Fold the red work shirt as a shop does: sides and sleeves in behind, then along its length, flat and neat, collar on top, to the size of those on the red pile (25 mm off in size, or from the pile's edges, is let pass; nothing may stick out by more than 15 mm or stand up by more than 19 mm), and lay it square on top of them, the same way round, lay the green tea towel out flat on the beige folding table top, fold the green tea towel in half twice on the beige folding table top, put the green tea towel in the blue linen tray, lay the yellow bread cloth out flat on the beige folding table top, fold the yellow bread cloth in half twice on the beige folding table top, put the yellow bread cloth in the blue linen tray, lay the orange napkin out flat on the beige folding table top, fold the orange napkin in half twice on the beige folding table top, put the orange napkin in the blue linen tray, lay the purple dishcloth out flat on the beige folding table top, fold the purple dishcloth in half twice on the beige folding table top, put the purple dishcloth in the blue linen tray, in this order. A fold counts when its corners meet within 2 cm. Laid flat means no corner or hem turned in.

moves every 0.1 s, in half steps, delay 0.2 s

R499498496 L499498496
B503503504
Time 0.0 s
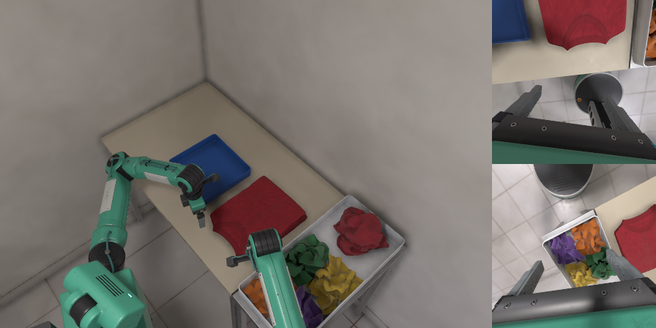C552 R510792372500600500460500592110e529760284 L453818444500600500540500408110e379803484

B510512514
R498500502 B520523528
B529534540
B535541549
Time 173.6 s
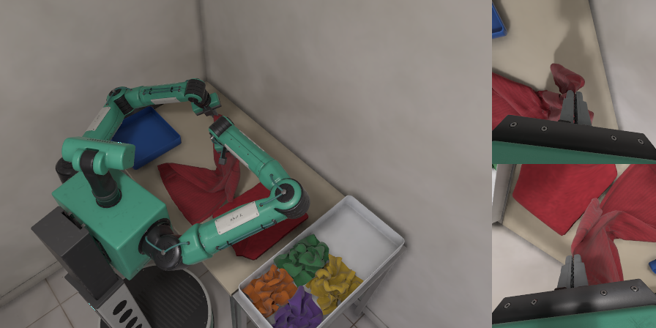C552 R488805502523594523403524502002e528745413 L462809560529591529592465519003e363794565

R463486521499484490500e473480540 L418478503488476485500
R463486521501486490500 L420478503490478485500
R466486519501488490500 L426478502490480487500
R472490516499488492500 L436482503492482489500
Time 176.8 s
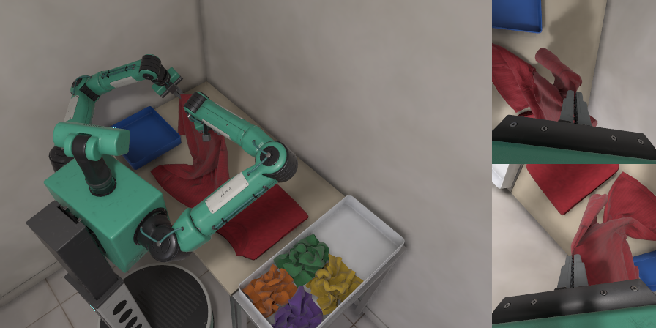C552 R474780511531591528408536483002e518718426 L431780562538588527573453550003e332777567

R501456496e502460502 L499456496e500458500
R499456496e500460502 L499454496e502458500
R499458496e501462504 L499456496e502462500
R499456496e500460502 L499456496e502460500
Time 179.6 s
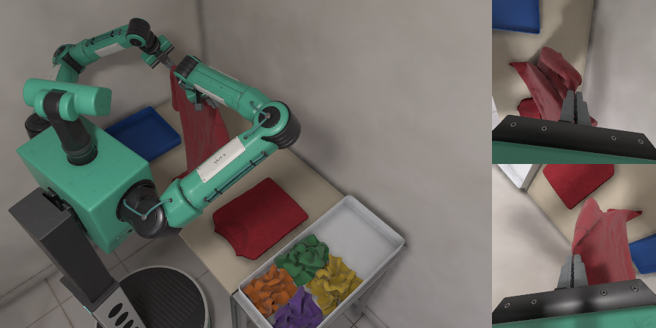C552 R468745506530591527408536483002e510682419 L425745556538589527573453550003e323740559

B441510501
B435511501
B432512500
B431513500
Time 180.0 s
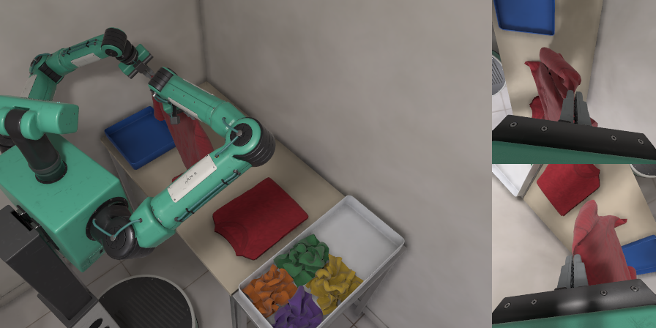C552 R450744490531591528408536483002e492682403 L407745541538588527573453550003e304741542

B430513501
B432512501
B434512500
B437511500
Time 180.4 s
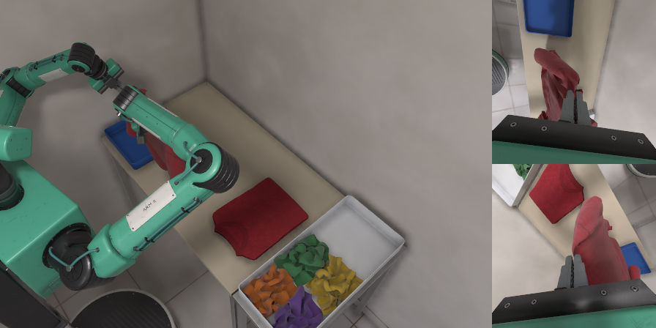C552 R430744472531591528408536483002e475682388 L387744523538588527573453550003e287741528

B443510500
B450509500
B457508500
B465506500
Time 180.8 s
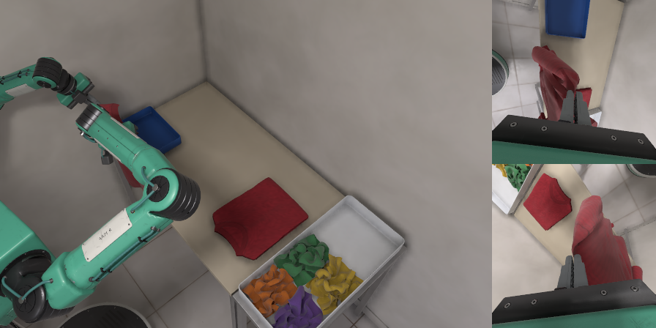C552 R408744452531591528408536483002e452682367 L365744503538588527572453550003e264741507

B475504501
B485503500
hold
hold
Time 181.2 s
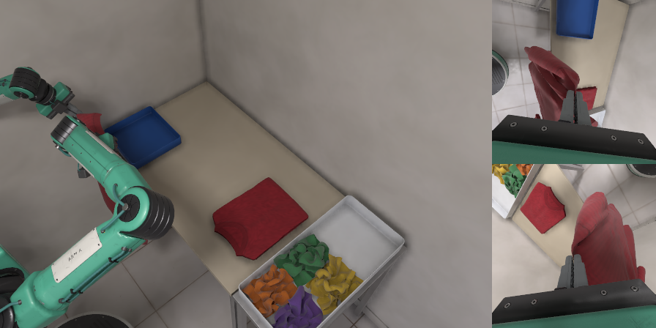C552 R399744444531591528408536483002e444682361 L355744495538588527572453550003e256741500

hold
hold
hold
L495496493
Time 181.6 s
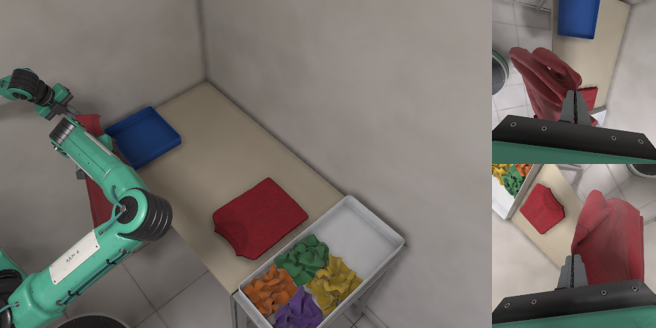C552 R399745444530591527408536483002e443682360 L356745495538589527573453551003e255741499

R497498496
R502506500e501510504 L502506498e504508499
R504516499e500520502 L502514498e504516501
R502526498e502530502 L502524498e504528499
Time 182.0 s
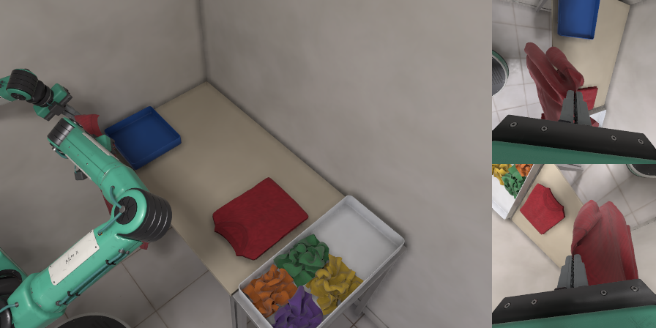C552 R398744443531591528408536483002e443682360 L355744494538588527572453550003e255741499

R499532496e500538502 L499532496e504536499
R497540494e500544502 L499540496e502544500
R499552494e503552504 L497550496e500552500
R499552496e503552506 L499550496e500550500
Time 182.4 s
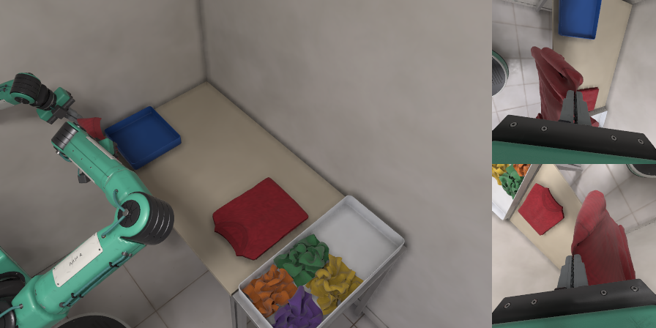C552 R398751444531591528408536483002e443690360 L355751494538588527573453550003e255748499

R500548498e503550504 L499546496e502548500
R500544498e501548504 L499544496e502546500
R501540496e500546502 L499540496e504544499
R499540496e500546502 L499540496e504544499
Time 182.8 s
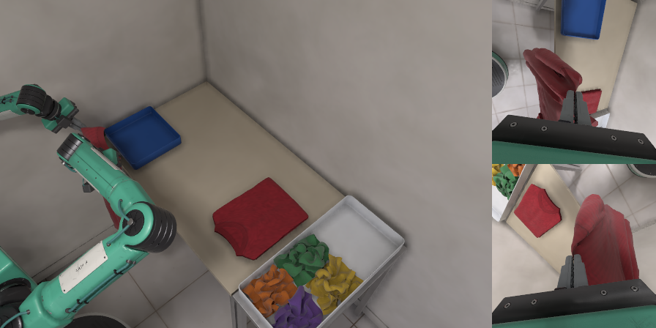C552 R398761444531591528408536483002e443697360 L355761494538588527572453550003e255756499

R499542496e500546502 L499540496e504546499
R499538496e500544502 L500538498e504544499
R499540496e502544502 L500540498e502544500
R499540496e500544502 L499540496e502542500
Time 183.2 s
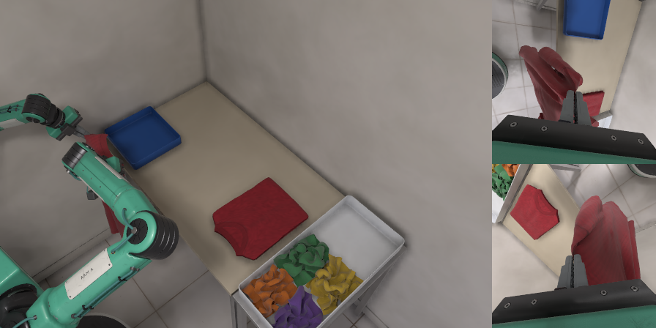C552 R398770444531591528408536483002e443706360 L355770494538588527573453550003e255765499

R499542496e500546502 L499540496e502544500
R500540498e500546502 L499540496e502544500
R499542496e502548502 L499542496e502546500
R501540496e502546502 L500540498e502544500
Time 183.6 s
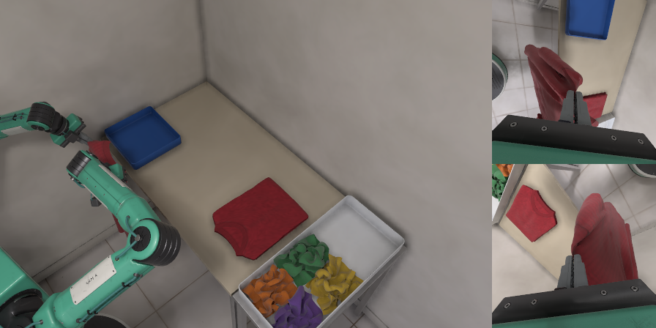C552 R398779443531591528408536483002e443715360 L355779494538588527573453550003e255774499

R501540496e500544502 L500538498e502542500
R500540498e500544502 L499538496e502544500
R500540498e500546502 L499538496e504544499
R500538498e500546502 L500538498e504544499
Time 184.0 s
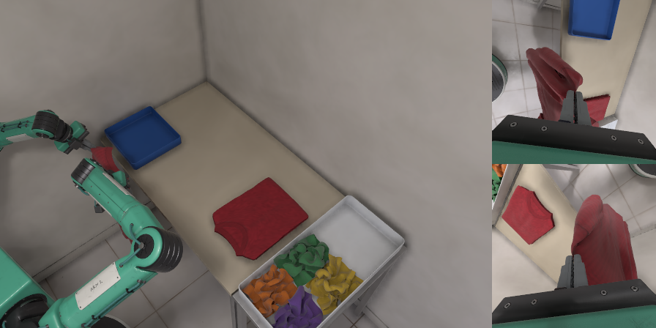C552 R398789443531591528408536483002e443727360 L355789494538588527573453550003e255785499

R499540496e500546502 L500540498e502544500
R499538496e500544502 L499538496e504544499
R499530496e500540500 L499530496e504538501
R499520496e498530498 L499518496e506528501
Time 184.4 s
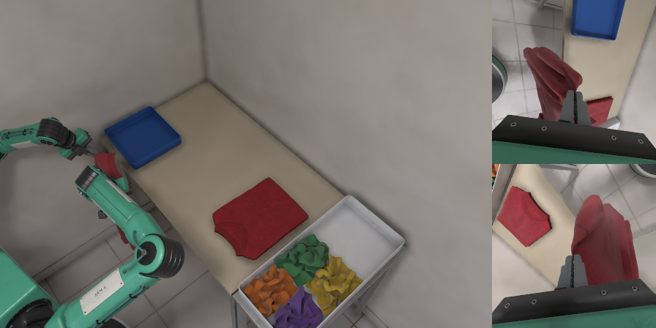C552 R398797444531591528408536483002e443733360 L355797494538588527573453550003e255792499

L499508496
hold
hold
hold
